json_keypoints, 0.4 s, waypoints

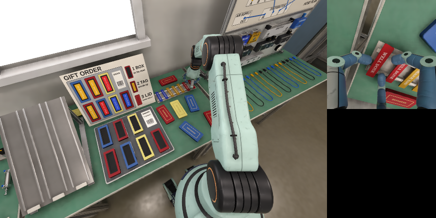R 537 -311 834, 1 0 -100, 9 100 0, 44, tips 0 -30 133, 26 15 133, -26 15 132. Base. Head -28 56. Camera 35 177 1516, 49 -26 -83, -47 -88 0
{"arm": {"points": [536.6, -310.5, 953.7, 534.2, -342.3, 833.7, 540.2, -279.0, 833.7], "thumb": [0.0, -29.8, 132.8], "index": [25.9, 14.9, 132.5], "middle": [-25.6, 14.9, 132.2]}, "base": [0.0, 0.0, 0.000], "head": [-0.490, 0.977]}

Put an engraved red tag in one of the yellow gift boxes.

{"arm": {"points": [537.9, -310.1, 948.2, 535.5, -341.9, 828.2, 541.5, -278.6, 828.2], "thumb": [0.0, -30.2, 133.0], "index": [26.2, 15.0, 132.7], "middle": [-25.8, 15.0, 132.8]}}
